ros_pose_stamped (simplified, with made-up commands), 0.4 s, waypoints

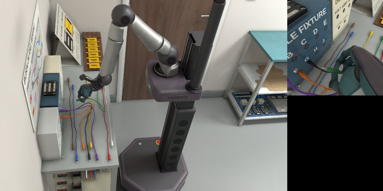R 526 21 124, 43 32 -84, 26 -94 -23, 1, tips 17 35 106, 19 57 108, 7 45 63, -10 43 56, -22 42 51. Base. Camera 495 1208 1295, -20 -70 -68, -98 17 11
pose: {position: {x: 0.5263, y: 0.0208, z: 0.1243}, orientation: {x: -0.955, y: -0.102, z: -0.240, w: 0.143}}
gripper: {position: 0.0010}
thumb: {thumb_x: 0.0175, thumb_y: 0.0350, thumb_z: 0.1060}
index: {index_x: 0.0188, index_y: 0.0568, index_z: 0.1077}
middle: {middle_x: 0.0066, middle_y: 0.0453, middle_z: 0.0629}
ring: {ring_x: -0.0100, ring_y: 0.0430, ring_z: 0.0560}
little: {little_x: -0.0221, little_y: 0.0420, little_z: 0.0511}
base: {forward: 0.0000, left: 0.0000, turn_left: 0.000}

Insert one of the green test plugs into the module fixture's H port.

pose: {position: {x: 0.5792, y: -0.0130, z: 0.0567}, orientation: {x: -0.962, y: 0.047, z: -0.238, w: 0.122}}
gripper: {position: 0.0000}
thumb: {thumb_x: 0.0187, thumb_y: 0.0425, thumb_z: 0.1024}
index: {index_x: 0.0198, index_y: 0.0490, index_z: 0.1041}
middle: {middle_x: 0.0066, middle_y: 0.0441, middle_z: 0.0631}
ring: {ring_x: -0.0101, ring_y: 0.0435, ring_z: 0.0553}
little: {little_x: -0.0216, little_y: 0.0417, little_z: 0.0505}
base: {forward: -0.0003, left: 0.0002, turn_left: 0.000}
